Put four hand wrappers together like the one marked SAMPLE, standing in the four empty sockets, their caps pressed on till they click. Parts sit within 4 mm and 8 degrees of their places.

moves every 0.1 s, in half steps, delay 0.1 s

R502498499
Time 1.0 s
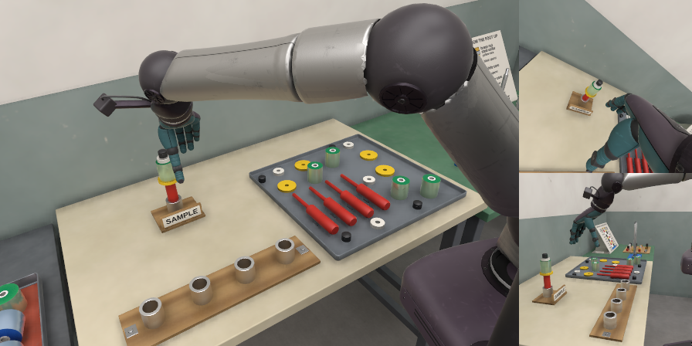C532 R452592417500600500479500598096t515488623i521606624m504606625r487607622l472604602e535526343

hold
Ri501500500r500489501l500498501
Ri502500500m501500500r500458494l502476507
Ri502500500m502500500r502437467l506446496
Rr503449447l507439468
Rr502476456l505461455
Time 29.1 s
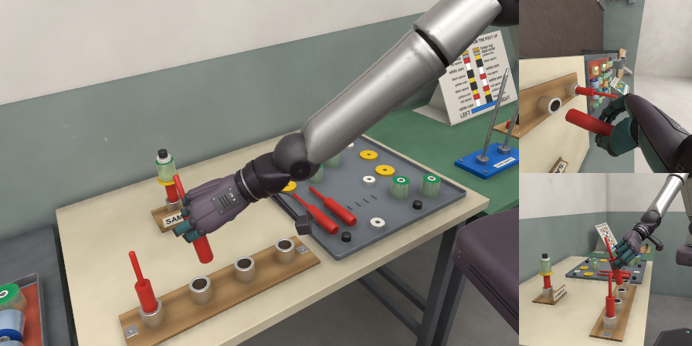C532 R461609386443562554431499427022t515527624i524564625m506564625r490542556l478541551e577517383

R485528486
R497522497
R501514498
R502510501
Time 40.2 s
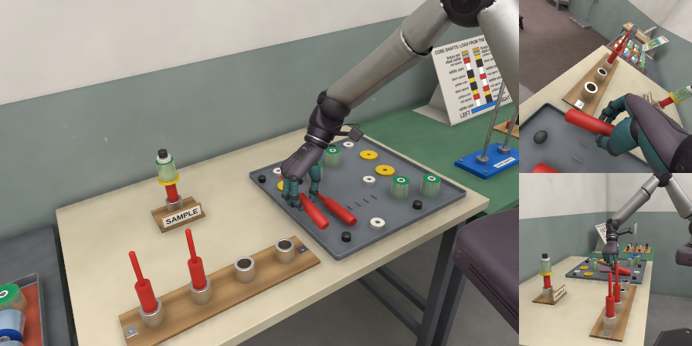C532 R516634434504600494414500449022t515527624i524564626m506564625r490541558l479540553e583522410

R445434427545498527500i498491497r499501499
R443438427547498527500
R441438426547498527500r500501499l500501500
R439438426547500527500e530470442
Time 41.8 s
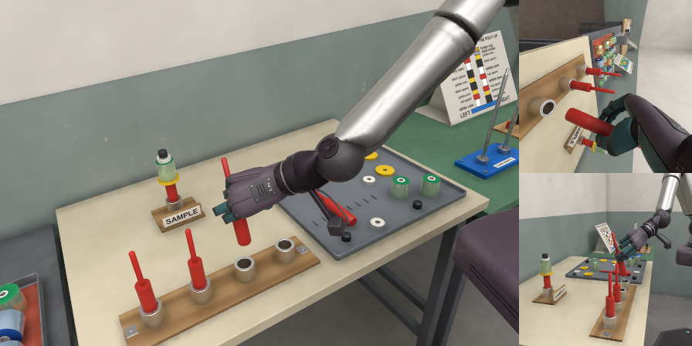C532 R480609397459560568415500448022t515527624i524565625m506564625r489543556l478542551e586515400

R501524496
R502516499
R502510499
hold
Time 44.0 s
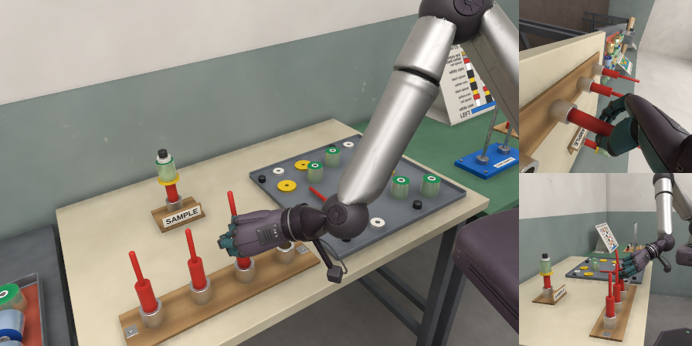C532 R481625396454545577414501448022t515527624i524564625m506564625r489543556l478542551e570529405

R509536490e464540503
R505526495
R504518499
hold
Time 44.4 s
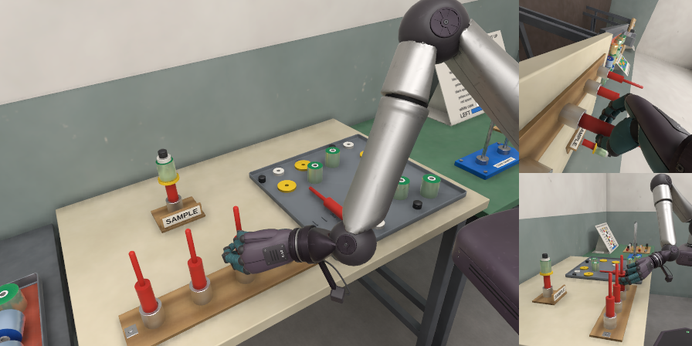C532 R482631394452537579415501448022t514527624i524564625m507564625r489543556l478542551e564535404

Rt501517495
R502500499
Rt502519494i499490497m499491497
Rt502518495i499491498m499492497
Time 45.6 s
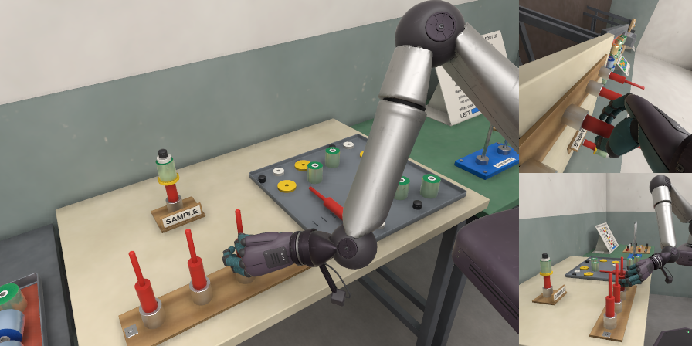C532 R482632394452537579415501448031t515523624i524569626m506569625r489543556l478542551e563536404

R525472467491500495500r500498507l500498505
R538464460482500489500
R556456468472502482500r500500504l500500502
R573454482464502478500r500500502l501500502
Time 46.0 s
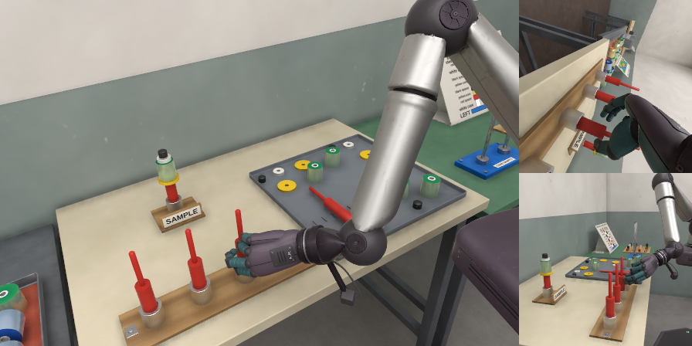C532 R486628389453543577415501447041t515519624i524575626m506574625r490540563l478539556e566532403

R584460512457502474500r500500502
R585470537455502473500l501500502e630426527
R580482563453502473500r500500501
R574490578453502473500l500500502
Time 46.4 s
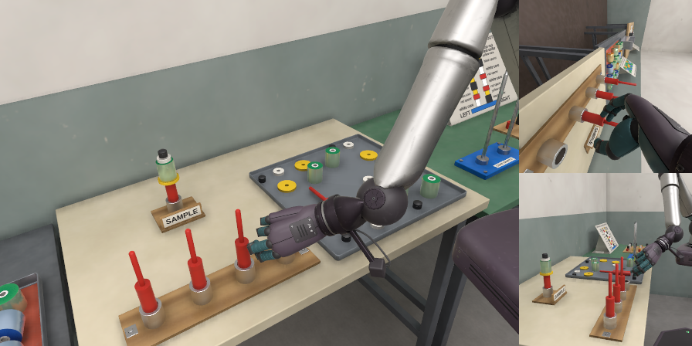C532 R498623391461564566415501448041t515519624i524575626m506574625r490540565l479539558e582519404

R567496589453502473500
R562500593453502473500
R561504597453502473500
R558506599453502473500
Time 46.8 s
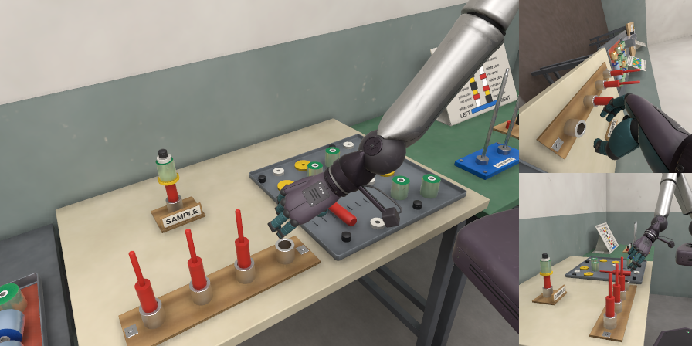C532 R508624403472583548414501449041t515519624i524575626m506574625r490540566l478539560e600513409

R556508598451502472500
R555506596451502472500
R555506596453502473500
R555508596453502473500
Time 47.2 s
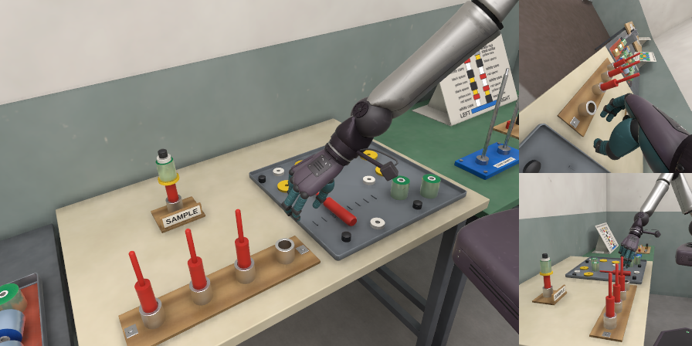C532 R517626418485596526414500449041t515519624i524575626m506574625r490540566l478539560e608512413

R556510598453502473500
R556512600453502473500e482538557
R556516600453502473500e478548567
R555520598453502475500e476560574
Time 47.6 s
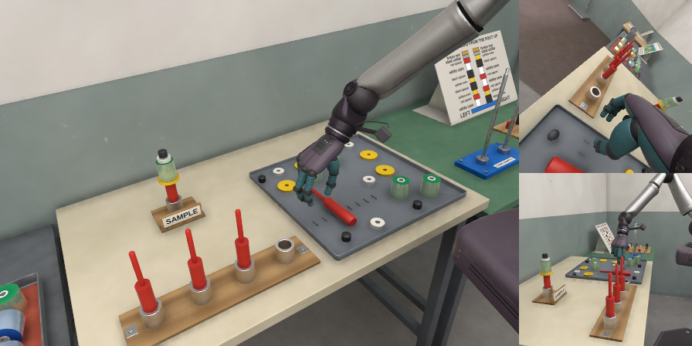C532 R525627432499600501413500450041t515519624i524575626m506574625r490540566l478539560e608516419

R552526591457502476500
R549530579461502477500
R538536560468502481500
R528542541477500486500
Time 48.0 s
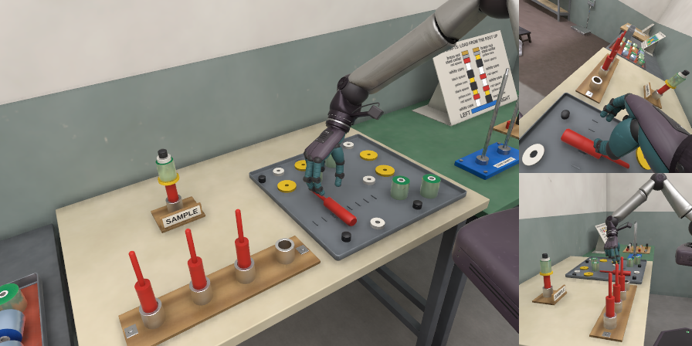C532 R533631445512597478413500451041t515519624i524575626m506574625r490540566l478539560e604525430

R517540523486500492500
R510536511
R505526503
R502518501
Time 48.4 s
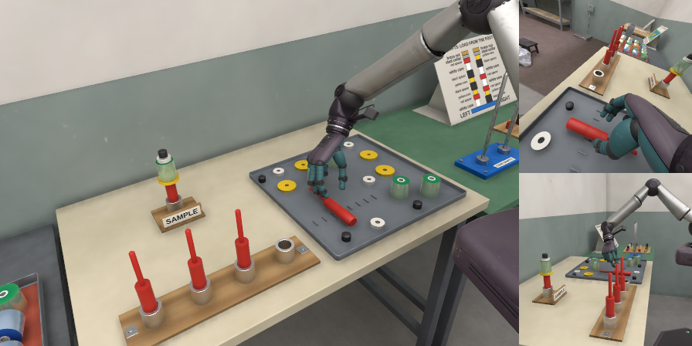C532 R536638449517594470413500451041t515519624i524575626m506574625r490540566l478539560e602533437

R502510499
hold
hold
hold
R503508497
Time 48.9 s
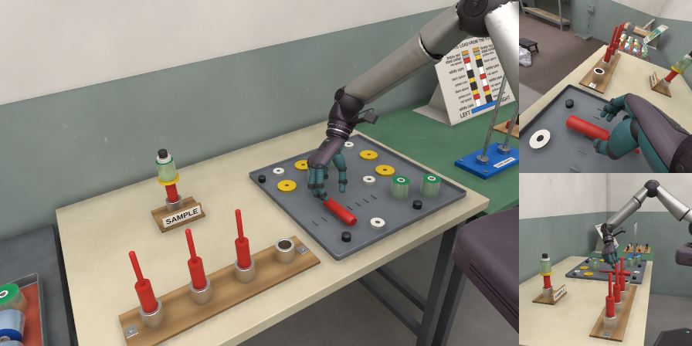C532 R536639449517594470413500451041t515519624i524575626m506574625r490540566l478539560e602535438

R503518497
R503532497
R502540499
R502540499
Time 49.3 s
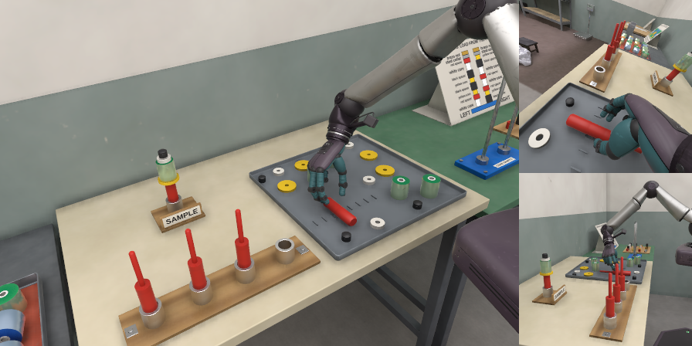C532 R536643449517594470413500452041t515519624i524575626m506574625r490540566l478539560e601536439

R503534497
R503524497
R503516497
R502508499
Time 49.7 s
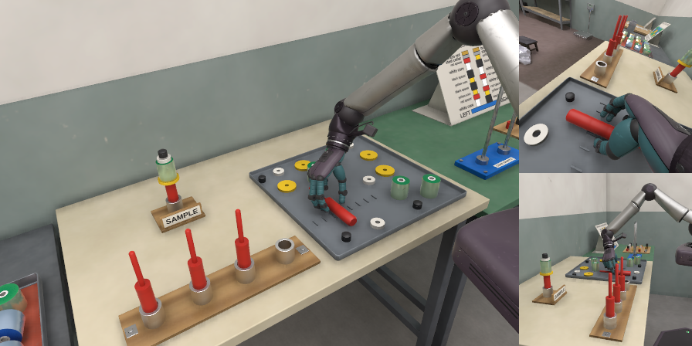C532 R536648449517594470413500451041t515519624i524575626m506574625r490540566l478539560e600539442

R502504499
hold
hold
hold
Rt500505500i500494500m500495500
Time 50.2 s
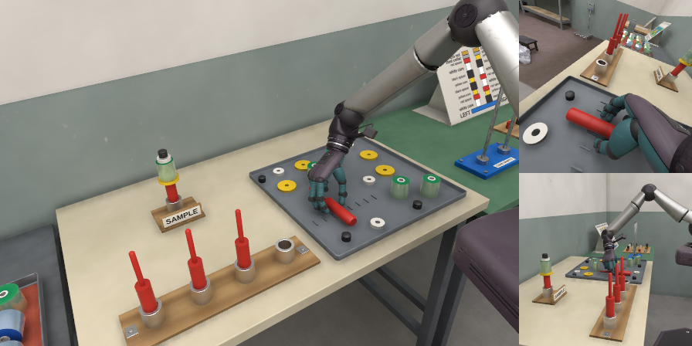C532 R536649449517594470413500452041t515519624i524575626m506574625r490540566l478539560e600540442

hold
Rt500505500i500494500m500495500
R502498499500502500500t500504500i499494500m500494500
Rt500504500i500494500m500495500
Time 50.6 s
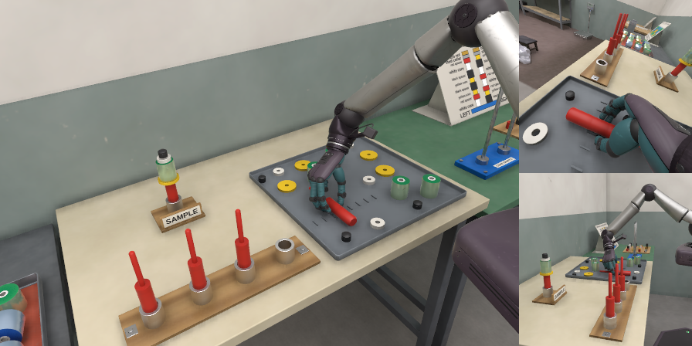C532 R536649449517594470413500452030t515524624i524568626m506569625r490540566l478539560e600540442

Rt500504500i500494500m500494500
R502498499500502500500t500499500i500499500m500494500
Rt501505499i499496499m500498499
R502490499t501515496i499492497m499495497r500500498l501501498
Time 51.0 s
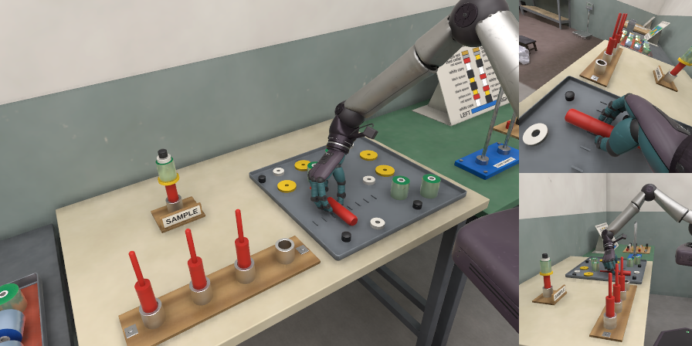C532 R536649449516594470412500452025t515524625i524565626m507564626r490540566l478539560e600540442

R502482499t502525492i498488496m499492495r500500497
R499468496503502503500t502526492i498488496m499490496l501500497
R495460488509502505500t503525492i498488496m500490496r500500497l501500497
R487450478520504512500i498487496r500500497
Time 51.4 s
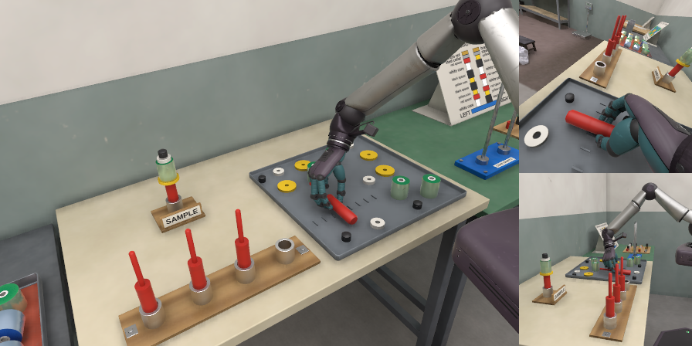C532 R536646449516594470412500453022t514527624i524564625m506564625r490540563l479539557e601538441

R480444466529506514500m500489496l500500498
R473440455537508518500r500501497l500500498
R467438446542508520500
R462440442546508523500r500501497l500501498
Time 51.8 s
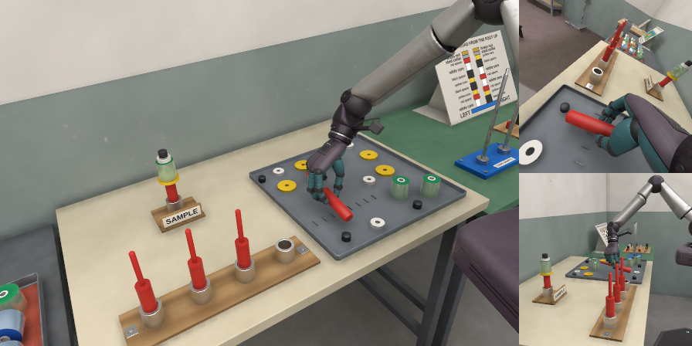C532 R532638444508598484410500456022t514527624i524564626m506564625r490541560l479540554e605529434

R460440440548508523500
R461442438548510521500
R459444437548510521500t504524492r500501498l500501498
R459446435549510519500
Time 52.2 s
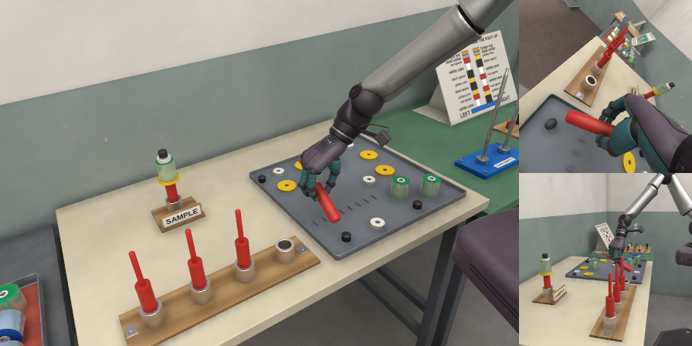C532 R525629436496599509408500460022t514527624i524564626m506564625r490541557l478541553e609517422

R459448437551508520500
R457450437551508520500
R455450436551508520500
R455450436551510518500e475472417
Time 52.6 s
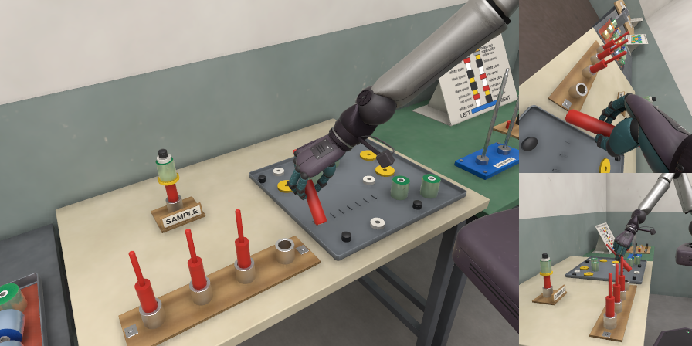C532 R518622428487593536406500465022t515527624i524564626m506563625r490542556l478541551e611510410

R455450436551510518500e467478415
R455452436549510517500
R455456436549510517500
R455462438548508515500
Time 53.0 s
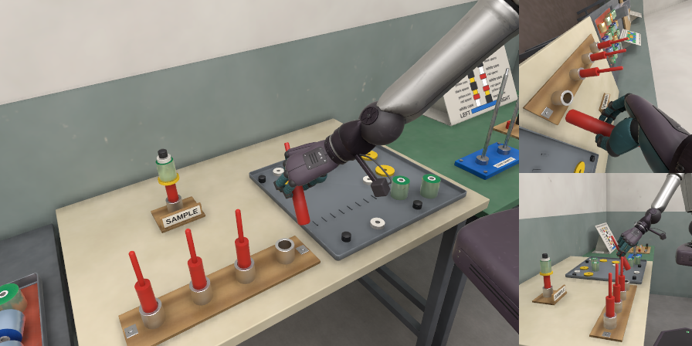C532 R510614419481578559405500470022t515527624i524564626m506563625r490542556l478541551e607507398

R459472443544508512500
R465490453535506509500
R474506464525506507500
R485518477515504504500
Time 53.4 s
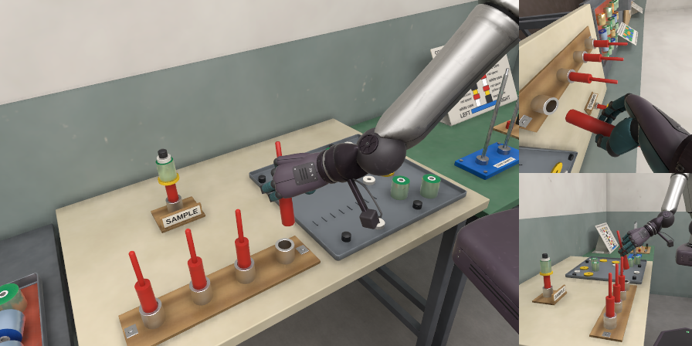C532 R504609411479562576404500474022t515527624i524564626m506563625r490542556l478541551e599507393

R495522488
R499520496504500501500
R502514499
R502510501
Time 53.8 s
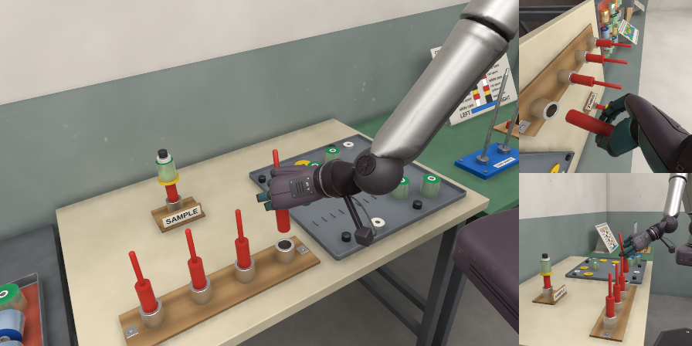C532 R502613409479558579403500475022t515527624i524564626m506563625r490542556l478541551e592510394

R502506501
hold
R502502499
hold
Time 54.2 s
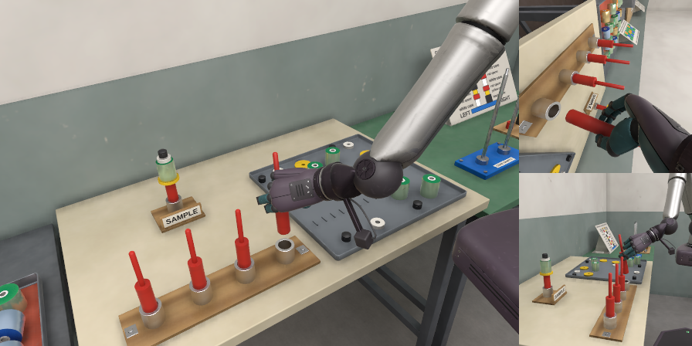C532 R502614409479558579403500475022t515527624i524564626m506563625r490542556l478541551e591511394

R502500499t502524493r500501500
hold
hold
R504510499
R504520499498500501500
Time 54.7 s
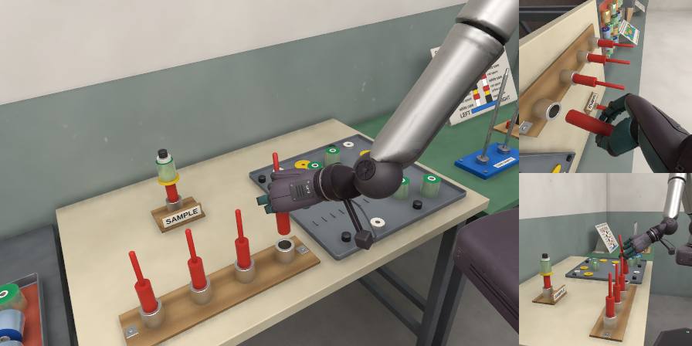C532 R502614409479558579403500475022t515527624i524564626m506564625r490543556l478541551e591511394

R505534497
R502540499
R502540501
R501532502
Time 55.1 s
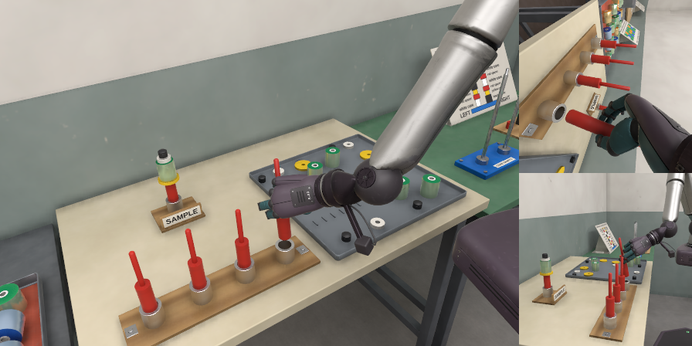C532 R503618409479558578403499475022t515527624i524564626m506564625r490543556l478541551e587513396

R501526502504500501500
R502520499508500502500
R503522490517500505500
R505524481527500507500
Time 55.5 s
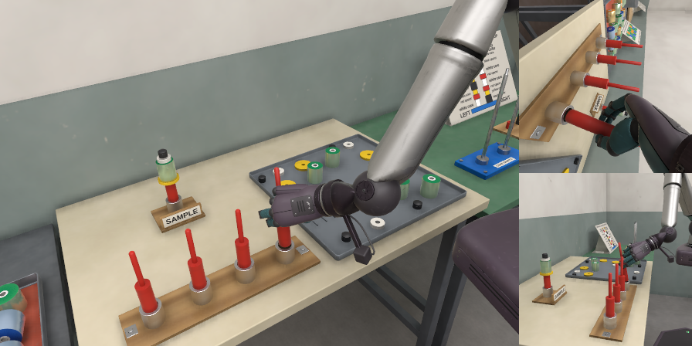C532 R502623410479557579403499475022t515527624i524564626m506564625r490543556l478541551e583516398

R507534475529500508500
R507540473529500508500
R507542481
R505538489512500503500
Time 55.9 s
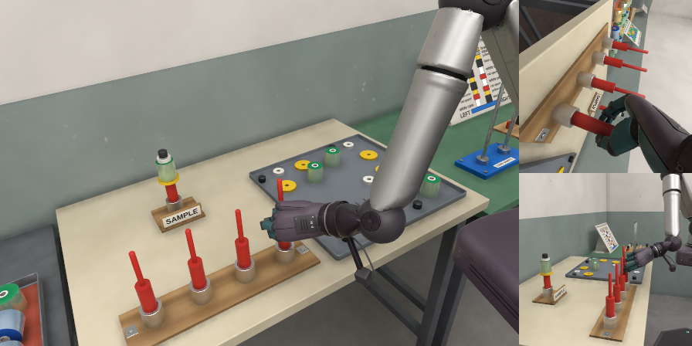C532 R503627407477545586403499475022t515527624i524564626m506564625r490543556l478541551e573523396

R503528497
R502518499
hold
hold
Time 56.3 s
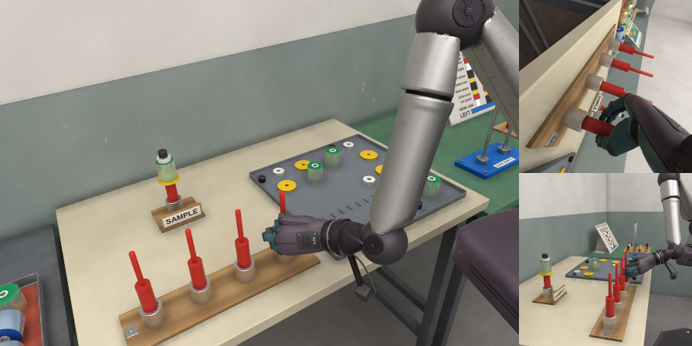C532 R503632406477541588403499475022t514527624i524564626m506564625r490543556l478541551e567528396

R502500501
hold
hold
hold
Rt502519494i499490497m499492497
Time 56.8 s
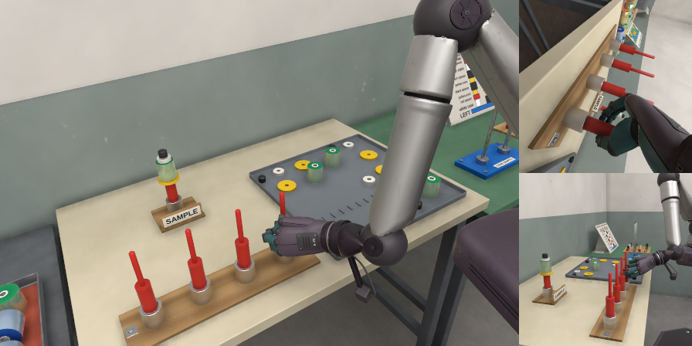C532 R503633406476541588403499475022t514527624i524564626m506564625r490543556l478541551e566529396

R502498499t501506499i500497499m500497499
R502498499500498500500t500499500i500501500m500501500
R503496495t500497500i500503500m500503500
R506490487t500496500i500505500m500505500
R510484478t501485499i500518499m500517499r500498504l500500503
R521472460492502498500t501484500i500519500m500519500r500499504l500499503
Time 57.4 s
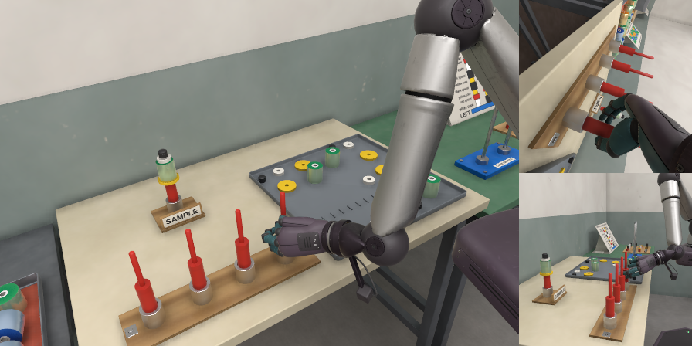C532 R503632405476541588404499474031t514522625i524568626m506568625r490543556l478541551e566528396

R540462451485504496500t501488500i500514500m500514500r500498507l501498506e544458489
R574456456475506493500i500505500l501499503
R604456474467506493500t500499500r500500503l500500503
R622464510461508492500r500500502l500500502
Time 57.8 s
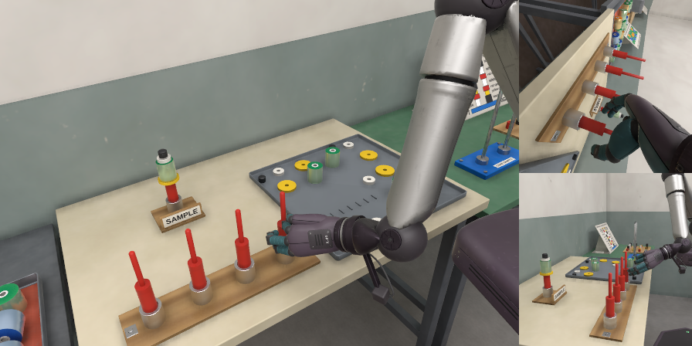C532 R510627398478549585403499476062t515508625i524585626m506585625r490540563l479540556e572522394

R619472544457508490500r500500502
R589482584457510490500
R556488616455510490500r500500502l500500501
R519494638457510490500r500500501
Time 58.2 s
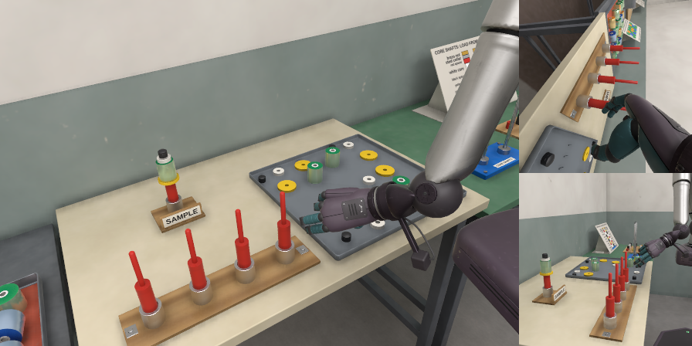C532 R527624405484567573402499480062t515508624i524585625m506585625r490541565l478540558e594509394

R493496649456510492500
R477496653456508492500
R467496655456508492500l501499501
R463496654456508494500
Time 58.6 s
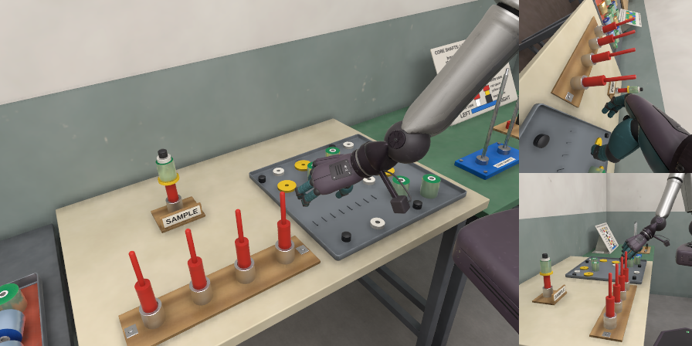C532 R525624426491583556401499485062t515508624i524585625m506585625r490541566l478540559e607507399

R459496653456508494500
R458500650455508496500
R454502647455508496500e456554579
R455512643455508496500e447566583
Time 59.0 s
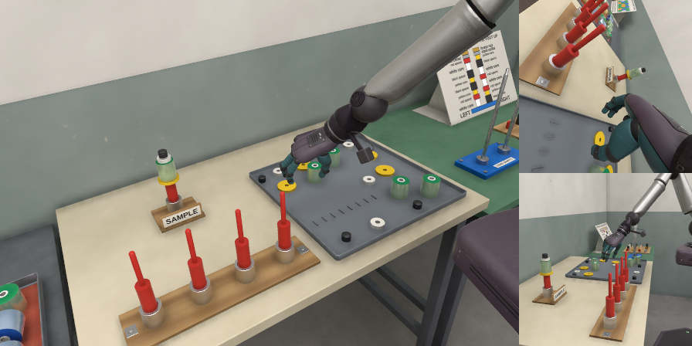C532 R518624449496594535401499490062t515508624i524585625m506585625r490540566l479539560e606512411

R457522637457508497500e440578585
R463538623459508497500e445590591
R469552606463508498500e449594588
R478560575471506500500e461586575
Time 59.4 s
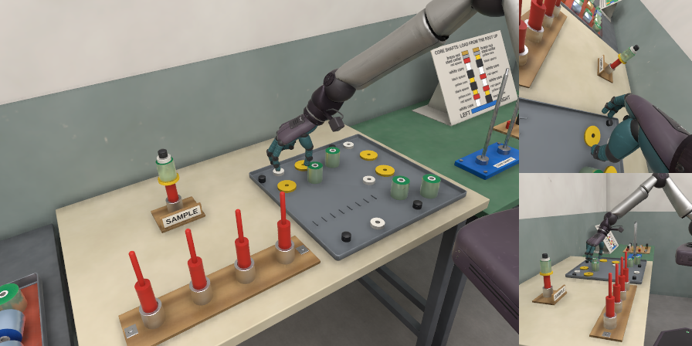C532 R512629470499599512400500494062t515508624i524585625m506585625r490540566l479539560e598523424

R488560546479504501500
R494552523
R499540510
R501528502
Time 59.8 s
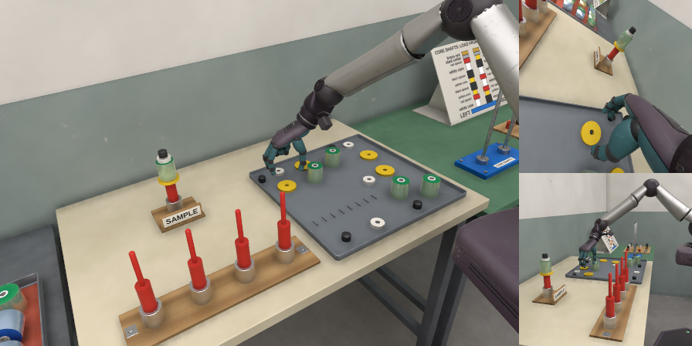C532 R509638477500600501400500496062t515508624i524585625m506585625r490540566l479539560e592535434

R502516501
R502508499
hold
hold
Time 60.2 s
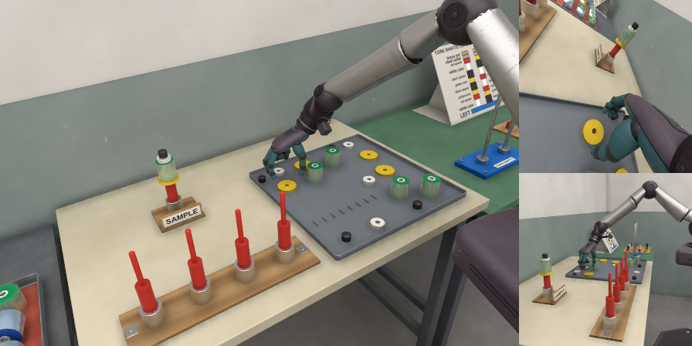C532 R509641477499600500400499496062t515508624i524585625m506585625r490540566l479539560e592537436

hold
R501508498
R501518498
R500532500
R499542502
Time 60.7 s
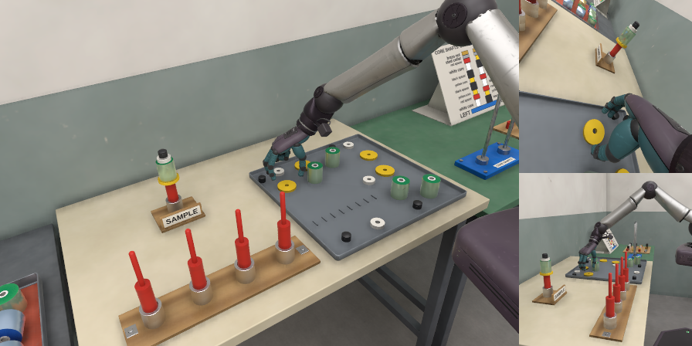C532 R509642477499600500400499496062t515508624i524585625m506585625r490540566l479539560e592538436

R499542502
R500534500
R501524498
R503514497
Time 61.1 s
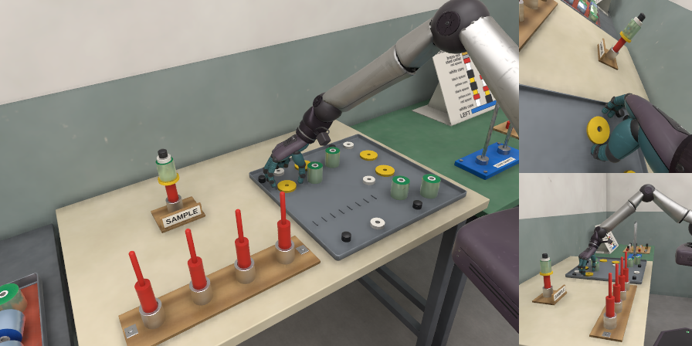C532 R509648478500600500400500496062t515508624i524585625m506585625r490540566l479539560e591542439

R503508497
hold
hold
R503502497t500505500i500495500m500495500
R503502495
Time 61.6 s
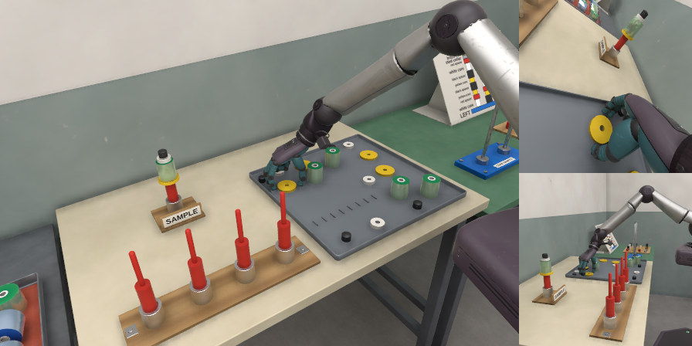C532 R509650478499600501400499496062t515508624i524585625m506585625r490540566l479539560e591543440

Ri500495500m500495500
R503502495499498502500t500505500i500495500m500495500
Ri500495500m500495500
Rt501505500i500495500m500495500
